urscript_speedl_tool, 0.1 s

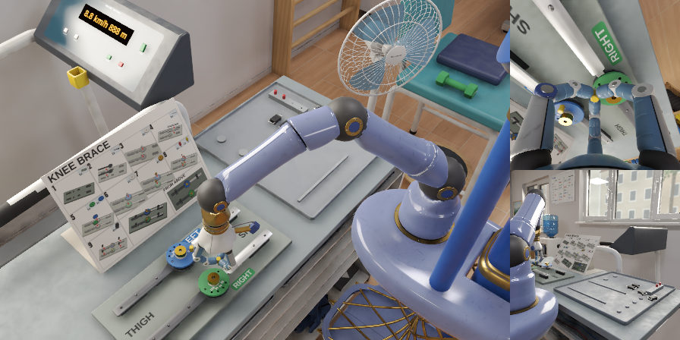R -79 1059 702, 0 100 0, -29 0 -96, 7, tips 0 -11 132, 10 5 132, -11 6 131. Base. Camera 1138, 1 72 69, 100 -1 0

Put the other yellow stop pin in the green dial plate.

speedl(in_tool([-0.007, 0.025, 0.022, 0.00, 0.00, 0.00]), a=5)
rq_move(255)
set_thumb([0.000, 0.000, 0.000])
set_index([0.000, 0.000, 0.000])
set_middle([0.000, 0.000, 0.000])
set_base([0.000, 0.000, 0.00])
